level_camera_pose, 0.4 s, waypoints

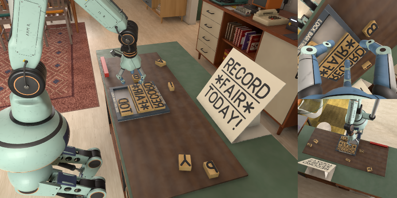R -77 540 889, 0 96 28, 85 -14 50, 71, tips 0 -44 147, 37 22 147, -37 22 147. Base. Camera 1435, 0 60 80, 100 0 0
R481635472500596528585486550071t500500500i500500500m500500500 B500500500

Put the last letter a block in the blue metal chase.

R496636501508597524597487520072
